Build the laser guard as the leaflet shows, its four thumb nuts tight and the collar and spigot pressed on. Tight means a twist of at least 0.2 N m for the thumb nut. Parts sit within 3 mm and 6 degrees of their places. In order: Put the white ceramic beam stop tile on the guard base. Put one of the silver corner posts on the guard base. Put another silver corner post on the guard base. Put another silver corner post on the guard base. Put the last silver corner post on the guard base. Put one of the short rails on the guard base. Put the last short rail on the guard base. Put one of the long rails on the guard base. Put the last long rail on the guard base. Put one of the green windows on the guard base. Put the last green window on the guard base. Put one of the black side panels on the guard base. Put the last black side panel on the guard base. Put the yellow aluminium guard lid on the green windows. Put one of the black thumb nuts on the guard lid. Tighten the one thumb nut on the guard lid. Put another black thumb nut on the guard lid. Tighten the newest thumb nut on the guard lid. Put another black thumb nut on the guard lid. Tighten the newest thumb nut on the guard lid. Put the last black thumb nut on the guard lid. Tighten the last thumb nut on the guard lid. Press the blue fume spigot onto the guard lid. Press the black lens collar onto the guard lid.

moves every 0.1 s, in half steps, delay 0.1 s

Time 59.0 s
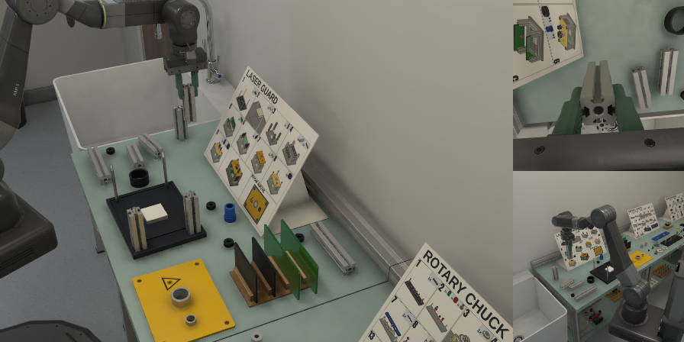C535 R447710642500600500407500462030e365625605

R467484418500496500500
R468498414500496500500
R471500417
R470502419500498500500
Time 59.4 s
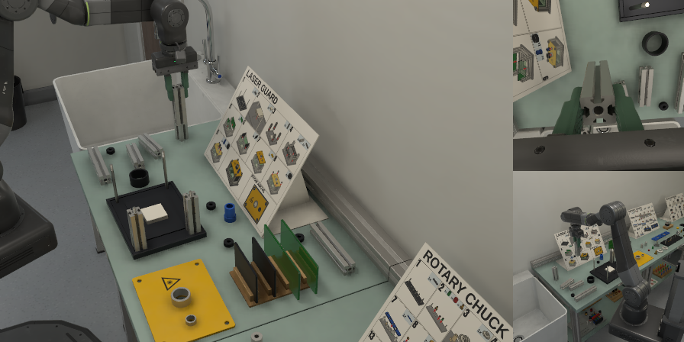C535 R442703628500600500408500460030e357619596

R468502420500496500500
R468502426
R473502435498498501500
R480500452498498501500
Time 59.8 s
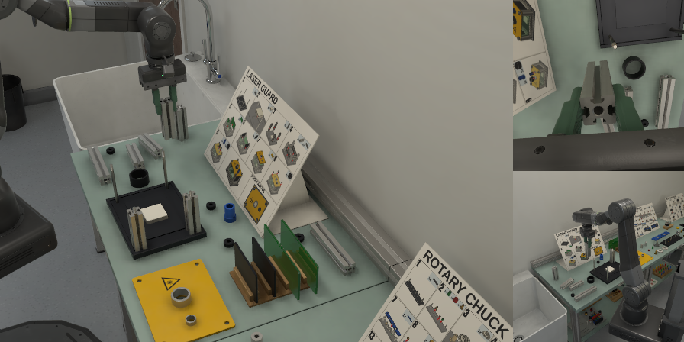C535 R436704610500600501409501458030e350615588

R487498466
R493498483
R496498495
hold
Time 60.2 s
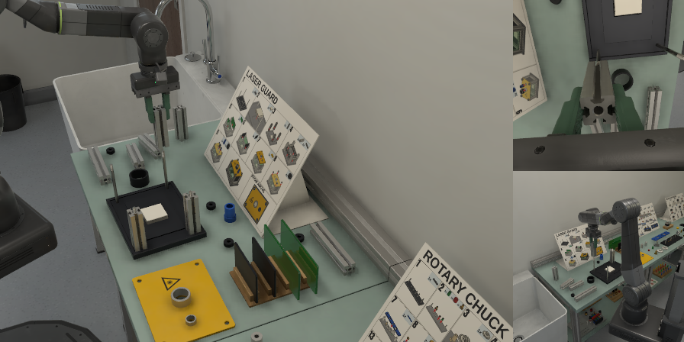C535 R433704601500600500410500457030e347614585

hold
R498504501500498500500
R498512501
R498514501
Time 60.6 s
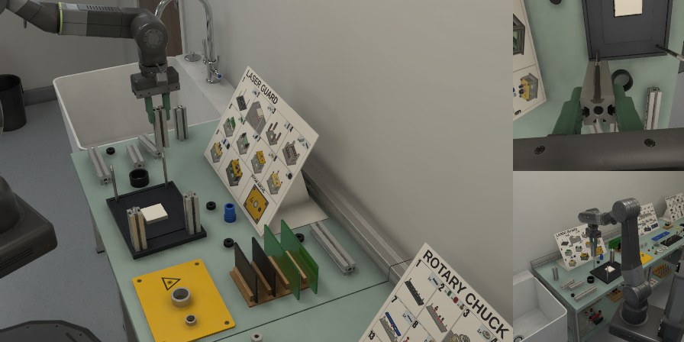C535 R433705601500600500410500457030e347614585

R498512501
R498506501
hold
hold
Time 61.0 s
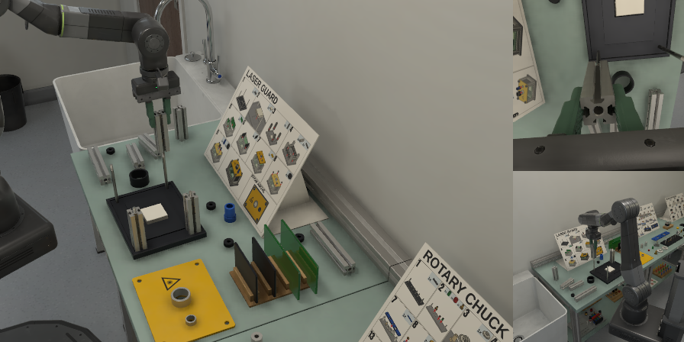C535 R433708601500600500410500457030e349614585

R496504499
R496508499
R496510499
R497510499
R498510501
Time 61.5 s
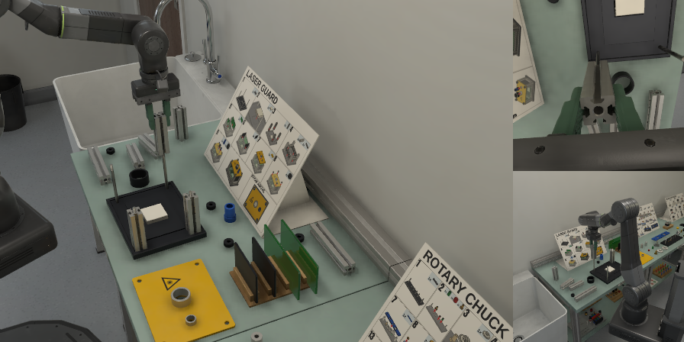C535 R432709601500600500410500457030e349614586

R498508501
hold
R496500499
hold
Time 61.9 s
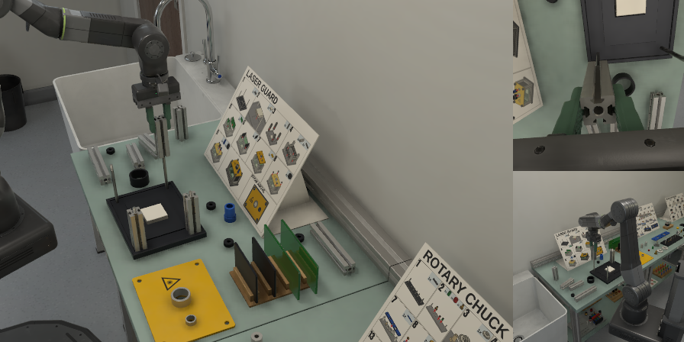C535 R433712601500600500410500457030e350615586

hold
R498498501
hold
R498504501
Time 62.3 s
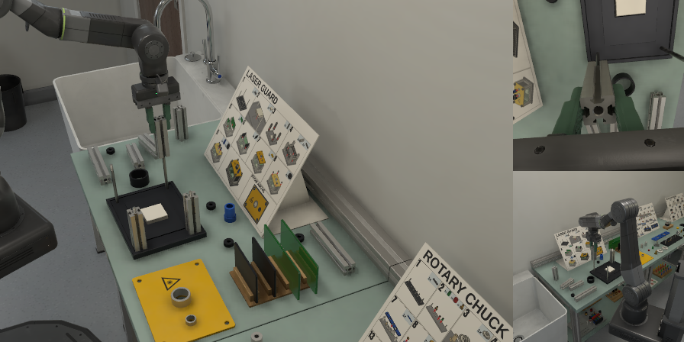C535 R432712601500600500410500457030e350615586

R498514501
R498526501
R498536501
R498540501
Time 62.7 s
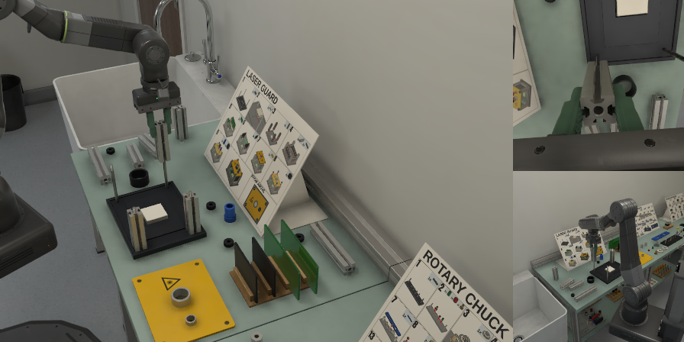C535 R432716601500600500410500457030e351615586

R498540501
R498540501
R497542499
R496542499
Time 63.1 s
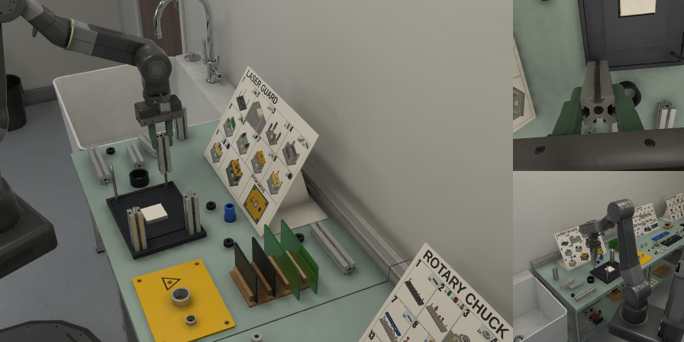C535 R433726601500600500410500457030e355617588

R496542501
R498540501
R500538500
R500530500
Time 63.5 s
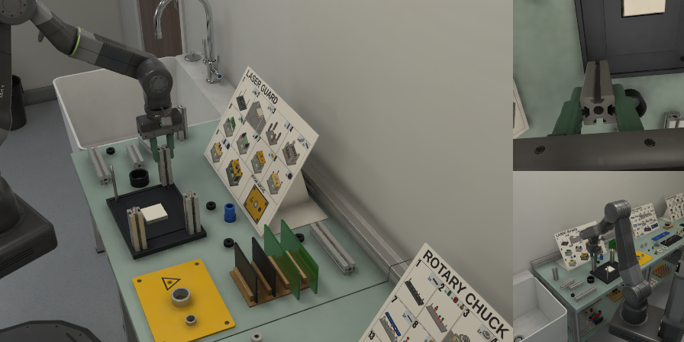C535 R433735601500600500410500457030e360619590

R498520501
R496510501
hold
hold
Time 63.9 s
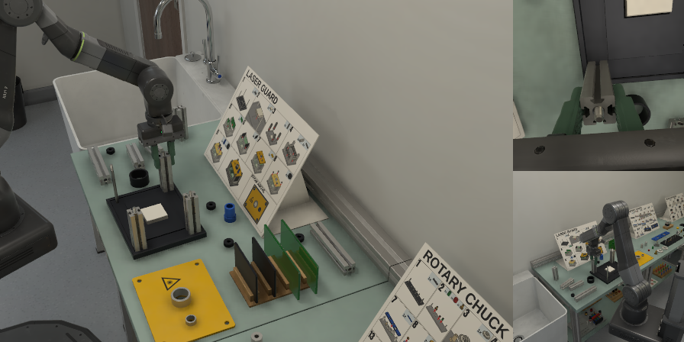C535 R433739601500600500410500457030e363620591

R498500501500500500520
hold
hold
hold
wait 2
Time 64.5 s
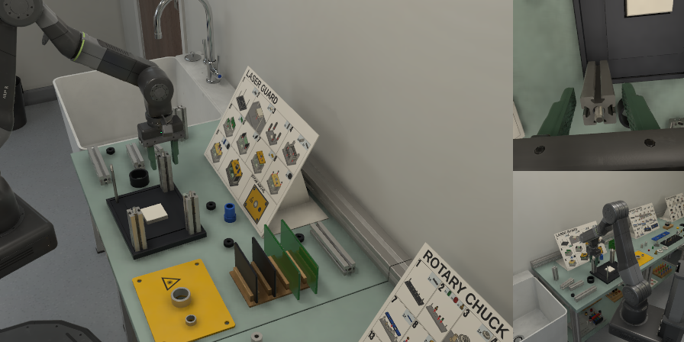C535 R433740601500600500410500457050e363621591

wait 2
R499476503
R499452504
R497430505
R497418511
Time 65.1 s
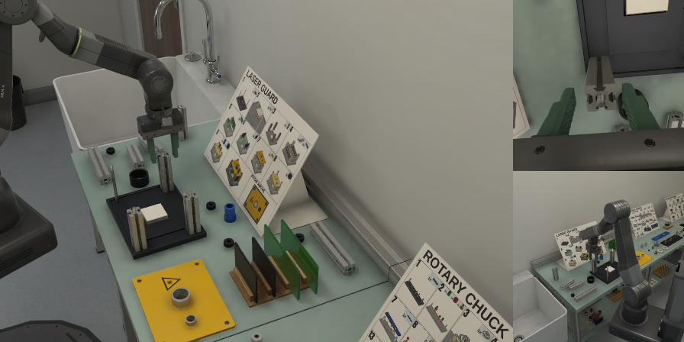C535 R433733602500600500410500457050e361619590

R498430539500494500500
R499454568500490500500
R500482584500488500500
R502500590500488500500
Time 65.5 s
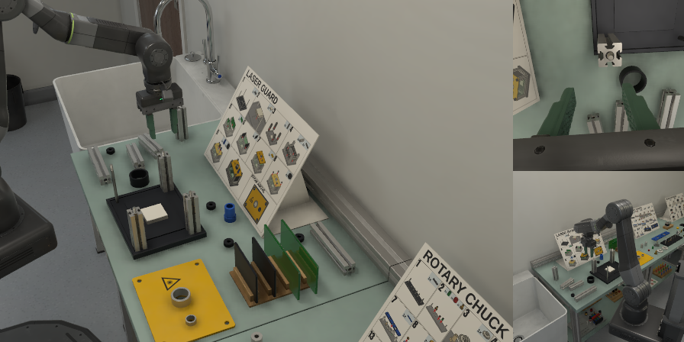C535 R433721610500600500412500453050e354617591

R503508589500486500500
R503508589500486500500
R502508590502488499500
R504508591502488499500
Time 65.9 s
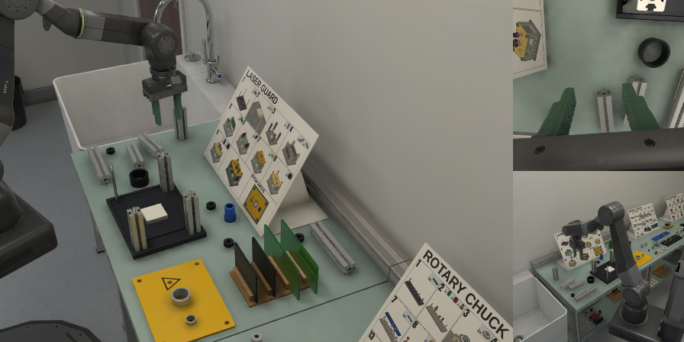C535 R434722632500600499417500444050e358620599

R506506591502488499500
R508504590501486502500
R506502591501486502500
R503502589502488499500
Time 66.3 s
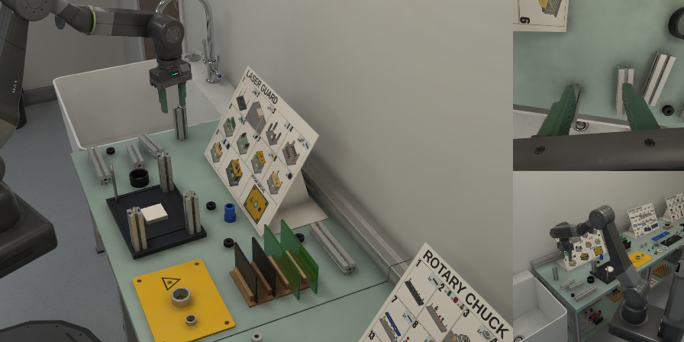C535 R436723652499600499423499436050e362625609

R500502584502488499500
R499502576502490499500
R501504554502492499500
R500504534
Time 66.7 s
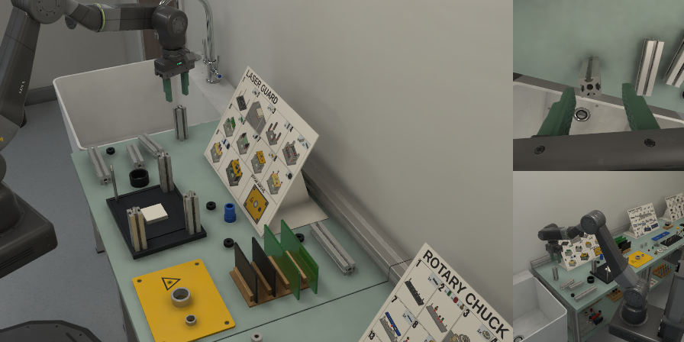C535 R436724669500600500429500430050e365631619

R499502517500498500500
hold
hold
hold
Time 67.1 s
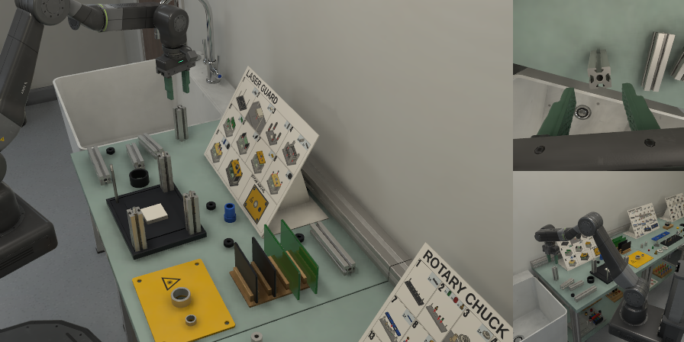C535 R436725673500600500430499429050e366633623

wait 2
R499498496
hold
R499498496
hold
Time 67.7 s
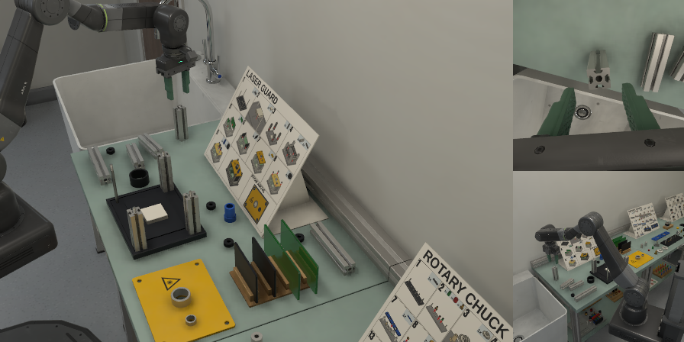C535 R436725672500600500430500429050e366633622

hold
R500512500500500500496
R500530500
R499548498
R499556496502500499506
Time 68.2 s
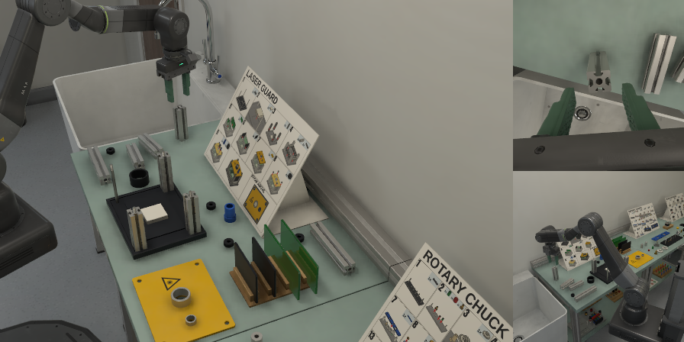C535 R436728672500600500430499429050e367634623

R499558496
R497550497
R497538497
R497524497
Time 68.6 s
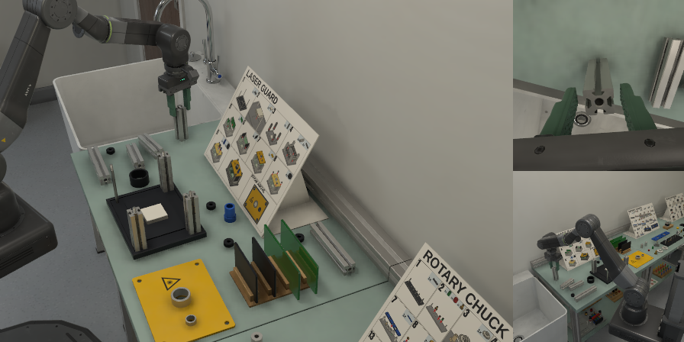C535 R436739672500600500430500429046e369637626

R497510497
R497502499
hold
hold
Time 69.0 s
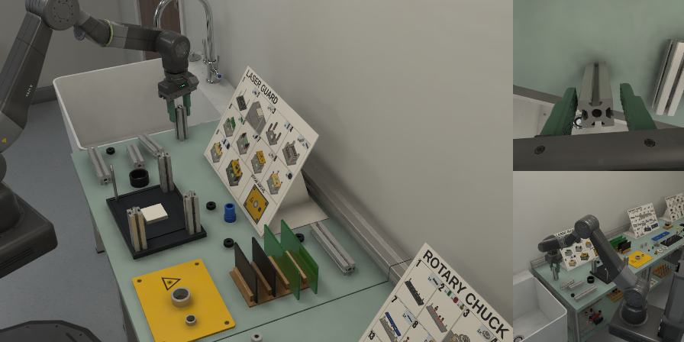C535 R436744672500600500430500429046e370638626

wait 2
R499498498500500500460
R499498498500500500460
R497498499500500500460
R497498499500500500466
hold
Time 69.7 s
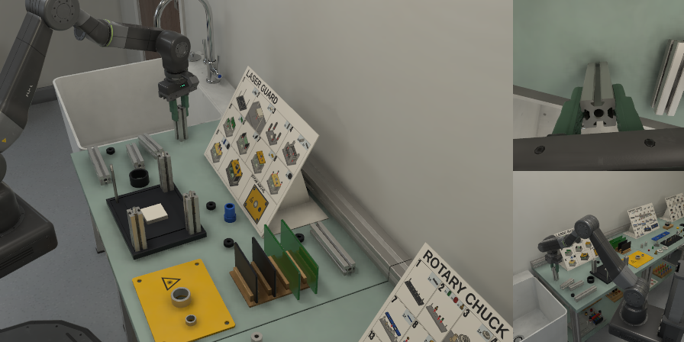C535 R436743672500600500430500429030e370638626

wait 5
R497476499
R496452499
R498426501
R500410500
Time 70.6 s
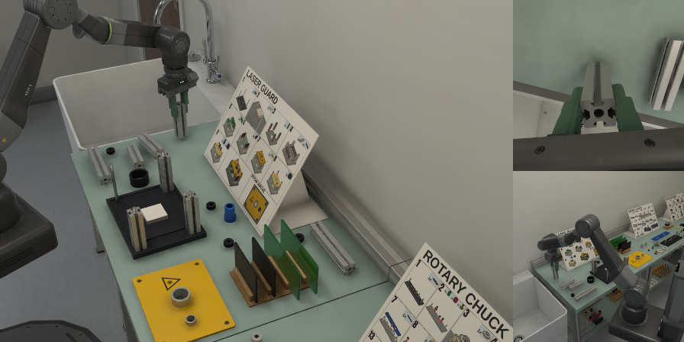C535 R436739672500600500430500429030e369636625

R498402501
R496404499
R497406499
R497410490
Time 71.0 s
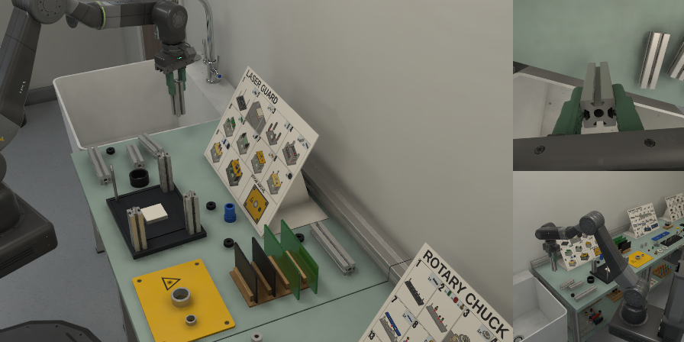C535 R436719672500600500430500429030e364631621

R488432462500504500500
R477456434500508500500
R467478418500510500500
R465492417500510500500
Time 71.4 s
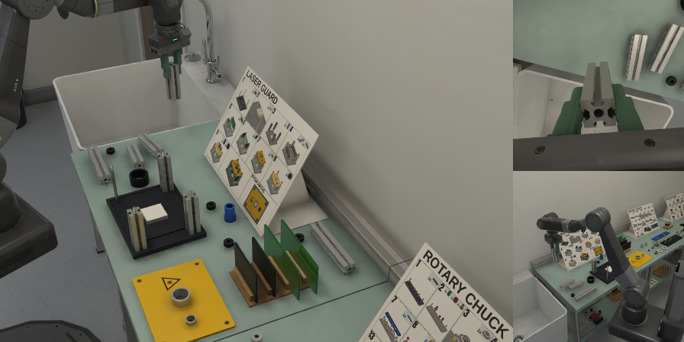C535 R433704665500600500428500431030e359625613

R466500414498510501500
R467500416498510501500
R466496414500510500500
R462494414500510500500
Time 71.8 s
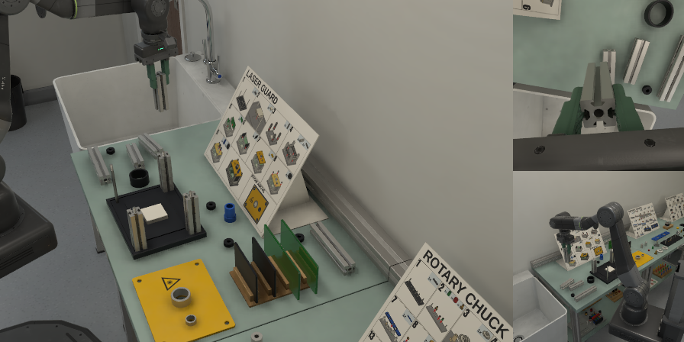C535 R426704646500600500423500437030e350618601

R460496410500510500500
R460498408498510501500
R461498412498510501500
R462498414500510500500
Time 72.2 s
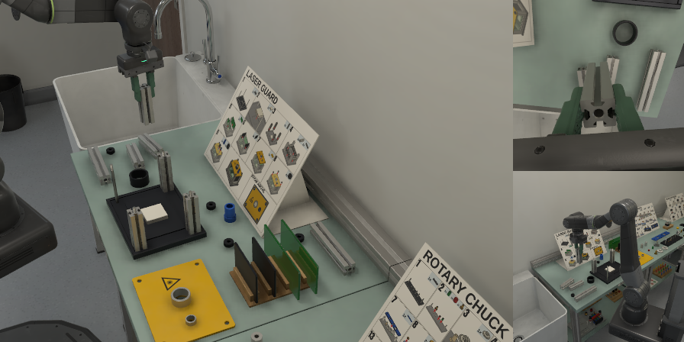C535 R419704630500600501419500442030e340613589

R464498413500510500500
R463496411500510500500
R464496409498510501500
R464496409498510501500
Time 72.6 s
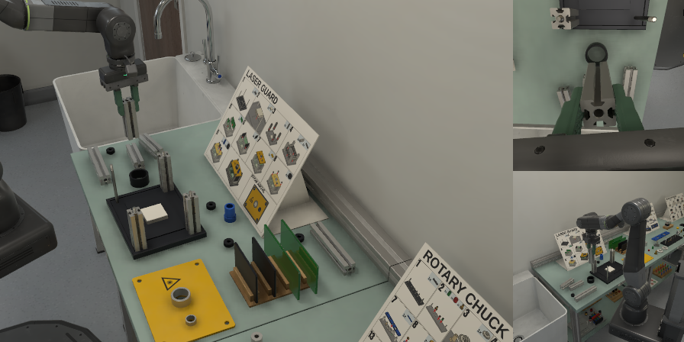C535 R411704608500600501414500449030e330610580

R467498418498510501500
R472498431498508501500
R479500448498506501500
R486500463
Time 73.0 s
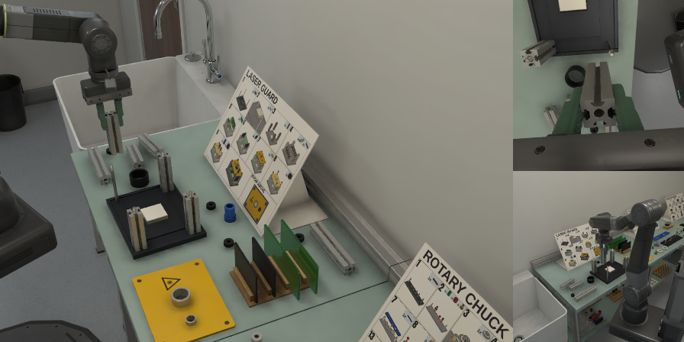C535 R404703590500600501411500455030e320610574

R494498481500502500500
R498498494
hold
hold
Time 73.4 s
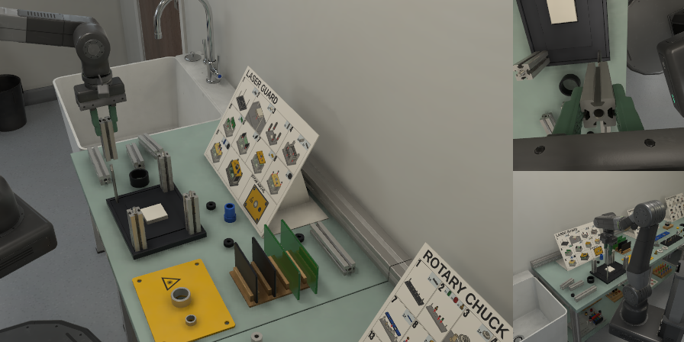C535 R402704585500600500410500457030e318610573

R498498501
hold
R499498503
hold
R499500503
hold
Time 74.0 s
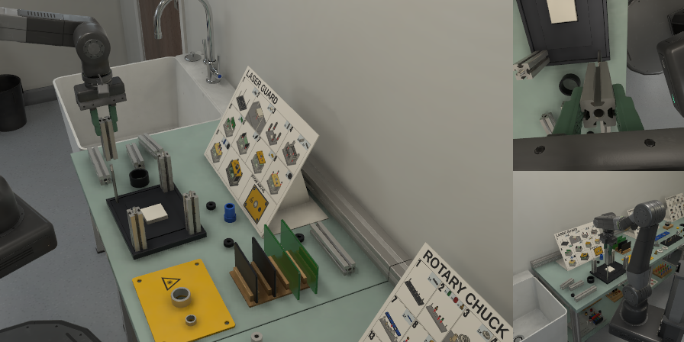C535 R402704585500600500410500457030e318610573

hold
R497506499
R496514499
R496518499
R496516501
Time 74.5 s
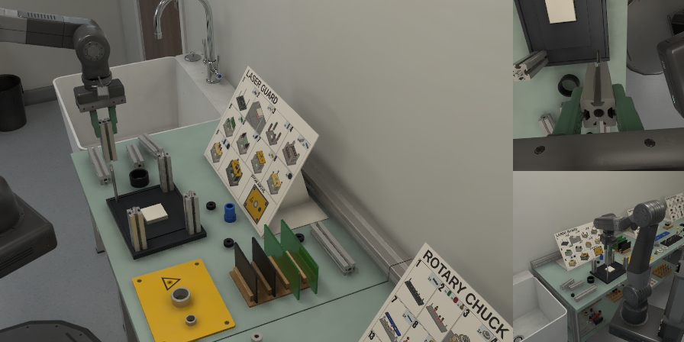C535 R401705585500600500410500457030e318610573

R496510501
R498502501
hold
hold
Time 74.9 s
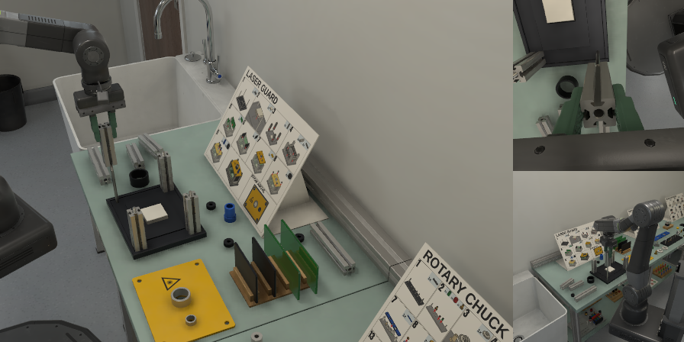C535 R401708585500600500410500457030e319610574

R500504500
R500508500
R498512501
R498512501
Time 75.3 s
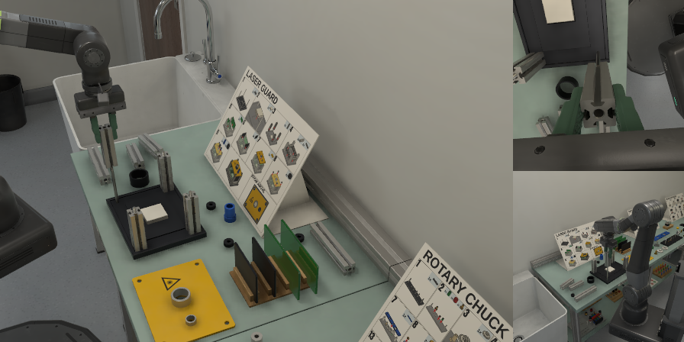C535 R401709585500600500410500457030e319610574

R500512500
R500512500
hold
hold
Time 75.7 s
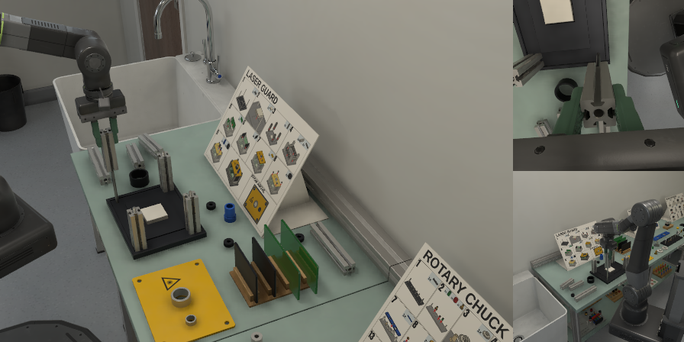C535 R401712585500600500410500457030e321610574

hold
R500508500
R500520500
R498532501
R498540501
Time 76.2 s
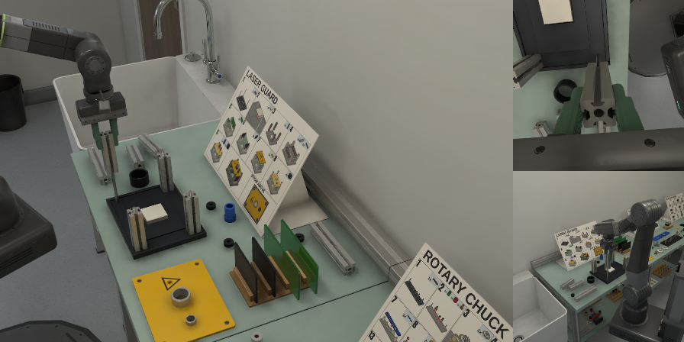C535 R401714585500600500410500457030e322610575

R497542499
R497542499
R496542501
R496542501
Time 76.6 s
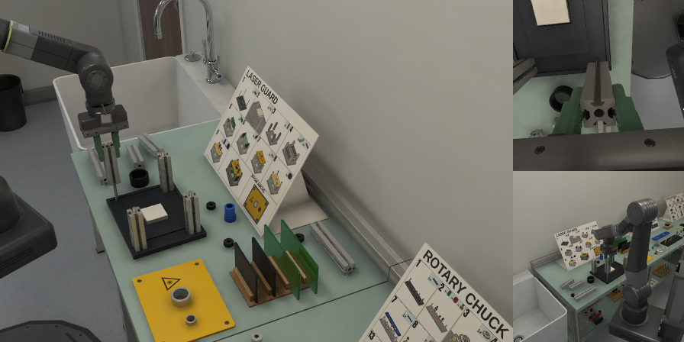C535 R401724585500600501410500457030e327610577

R496542501
R498540501
R498538501
R498534501
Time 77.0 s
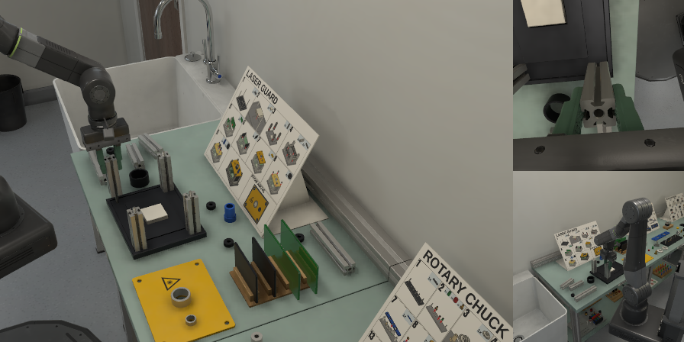C535 R401732585500600500410500457030e334611579

R498528501
R498518501
R498508501
hold
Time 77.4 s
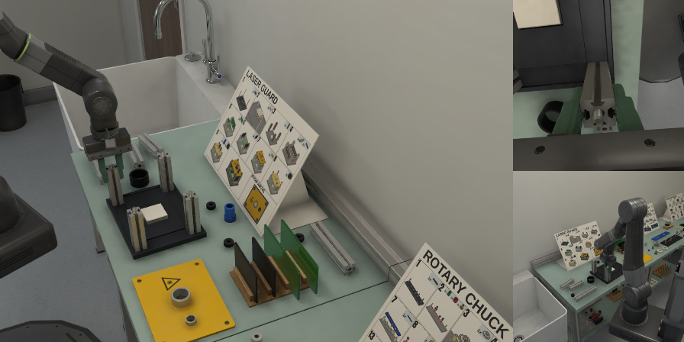C535 R401739585500600500410500457030e340612581

hold
R498500501500500500520
hold
hold
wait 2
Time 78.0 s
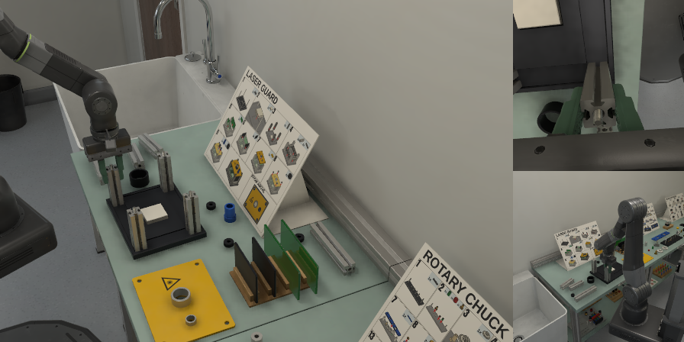C535 R401740585500600500410500457038e340612581

R498500501
hold
hold
R497478499
R496456499
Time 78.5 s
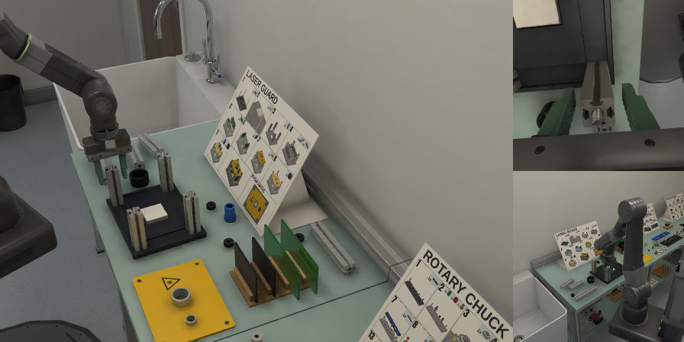C535 R401740585500600500410500457050e340612581

R497434503
R500424515
R503440541
R505466568500502500500
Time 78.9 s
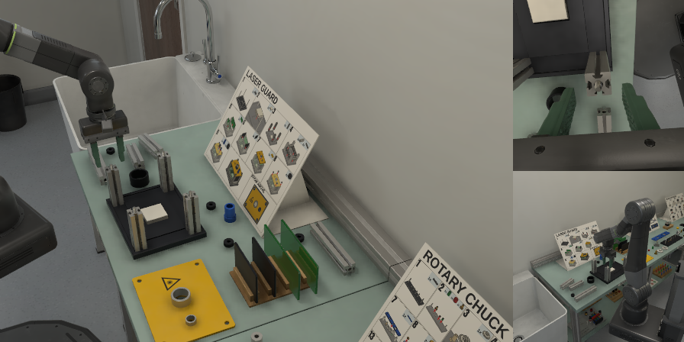C535 R401725587500600500410500457050e329610578

R509490581500504500500
R510504585500504500500
R511508587
R511506587500502500500
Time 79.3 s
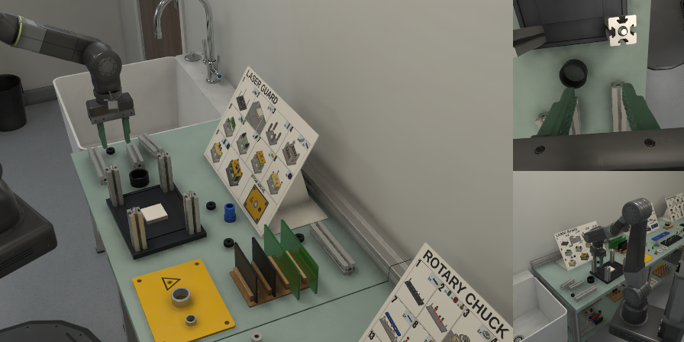C535 R402723602500600500409500459050e331611580

R509506585502504499500
R506506584503504501500
R504510583503504501500
R501522582502504499494
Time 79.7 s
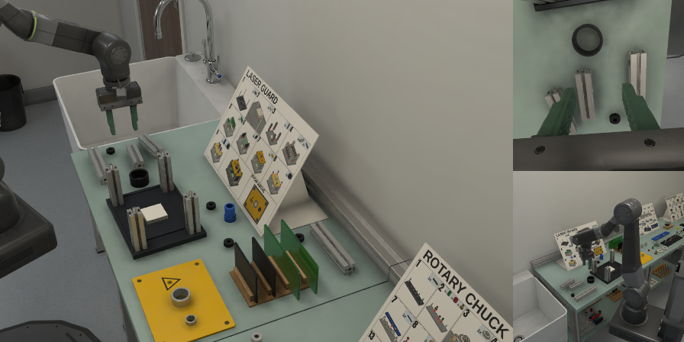C535 R404724621500600500408500461050e337612588

R497540575
R496556564500500500500
R495562550500500500504
R495558535
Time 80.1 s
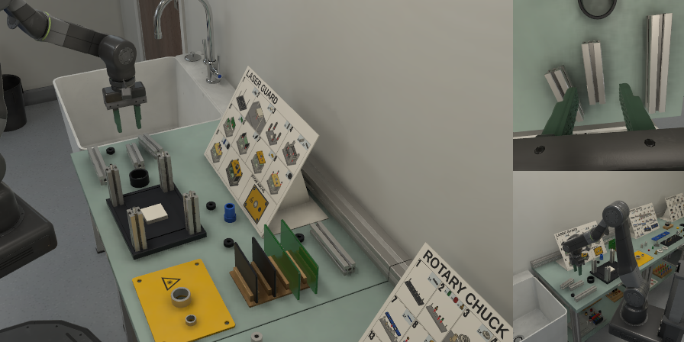C535 R404733637500600500407500463044e344616599

R495544523
R495530516
R496516508
hold
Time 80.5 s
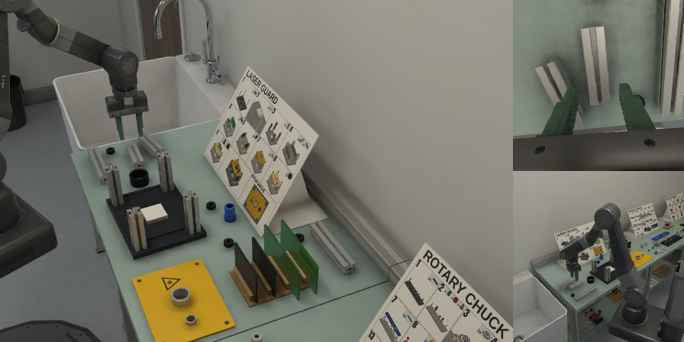C535 R403743644500600499407500463044e349619607

hold
R499498498
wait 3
R499498496
hold
